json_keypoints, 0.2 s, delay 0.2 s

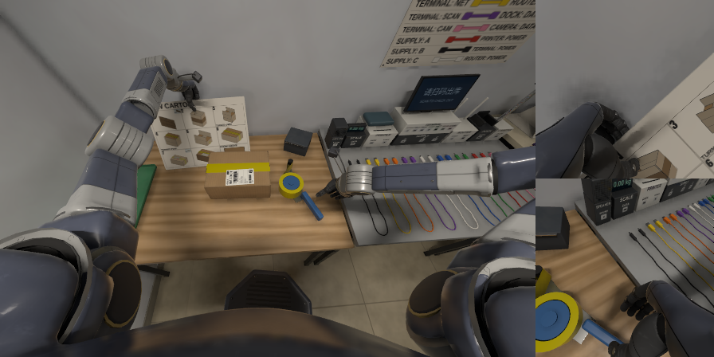R 450 -188 892, 5 47 -88, 58 -73 -36, 46, tips 15 16 124, 21 77 125, 4 78 125, -13 78 122, -28 80 110. L 779 359 1016, 6 0 -100, -100 -4 -6, 34, tips 15 -22 125, 21 -71 125, 4 -71 125, -13 -72 122, -27 -73 109. Base. Head 3 56. Camera 106 4 1479, 55 3 -83, 6 -100 0
{"right": {"points": [443.9, -244.1, 997.2, 430.9, -163.4, 903.3, 469.4, -211.6, 879.8], "thumb": [15.0, 16.3, 124.4], "index": [20.7, 77.0, 125.0], "middle": [4.1, 77.5, 125.5], "ring": [-12.6, 77.7, 121.7], "little": [-28.0, 80.0, 109.6]}, "left": {"points": [772.5, 358.2, 1135.4, 752.3, 357.7, 1014.1, 805.9, 359.9, 1017.0], "thumb": [15.1, -22.3, 124.6], "index": [20.9, -71.0, 125.4], "middle": [3.9, -70.9, 125.3], "ring": [-12.7, -72.0, 121.7], "little": [-27.3, -73.4, 108.8]}, "base": [0.0, 0.0, 0.000], "head": [0.060, 0.978]}

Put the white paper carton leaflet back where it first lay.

{"right": {"points": [444.1, -244.2, 997.1, 431.0, -163.6, 903.2, 469.6, -211.8, 879.6], "thumb": [15.2, 15.5, 124.1], "index": [20.7, 76.9, 125.0], "middle": [4.1, 77.6, 125.5], "ring": [-12.5, 77.5, 121.7], "little": [-28.0, 80.2, 109.6]}, "left": {"points": [772.6, 358.2, 1135.5, 759.8, 358.0, 1014.6, 798.7, 359.6, 1016.7], "thumb": [15.2, -31.2, 124.7], "index": [20.9, -63.5, 125.5], "middle": [3.9, -63.5, 125.4], "ring": [-12.7, -64.5, 121.7], "little": [-27.4, -65.9, 108.8]}, "base": [0.0, 0.1, 0.000]}
